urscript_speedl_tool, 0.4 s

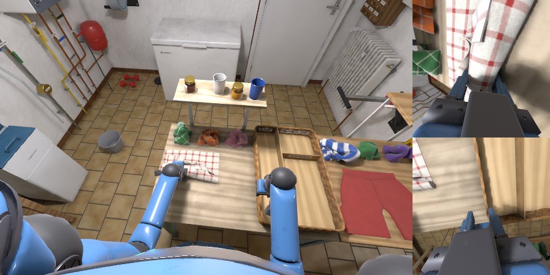R 238 746 251, 1 99 14, 99 0 -11, 34. L -134 883 422, 5 88 47, -9 47 -88, 55. Base. Head 6 54. Camera 918, 0 81 59, 100 0 0

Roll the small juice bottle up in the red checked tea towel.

speedl(in_tool([0.000, 0.000, 0.000, 0.00, 0.00, 0.00]), a=5) # right
rq_move(161) # right
speedl(in_tool([0.000, 0.017, -0.014, -0.34, 0.00, 0.00]), a=5) # left
rq_move(120) # left
set_base([0.000, 0.000, 0.000])
set_head([0.00, 0.00])
